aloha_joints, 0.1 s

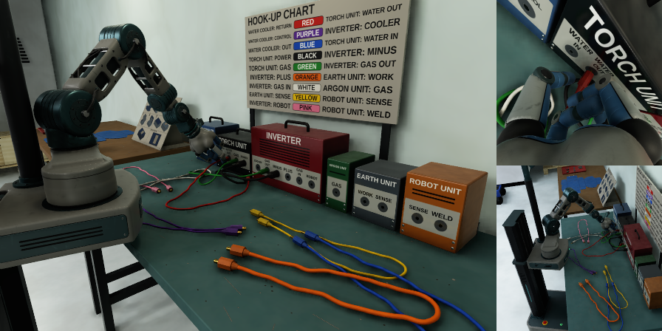R joints -96 57 41 107 16 -7 111, 512 437 59, 63 18 -75, 27 -96 0, 26, tips 0 -23 158, -12 0 127, 0 22 158, 24 0 97. Torso joints 593. Base. Camera 138 -742 391, 37 88 -28, 92 -39 -2
[-1.682, 0.989, 0.716, 1.874, 0.275, -0.118, 1.929, 0.16, 0.000, -0.023, 0.158, -0.012, 0.000, 0.127, 0.000, 0.022, 0.158, 0.024, 0.000, 0.097, 0.593, 0.000, 0.000, 0.000]

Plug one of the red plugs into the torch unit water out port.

[-1.683, 0.994, 0.715, 1.880, 0.270, -0.130, 1.926, 0.16, 0.000, -0.022, 0.158, -0.012, 0.000, 0.127, 0.000, 0.022, 0.158, 0.023, 0.000, 0.099, 0.593, 0.000, 0.000, 0.000]
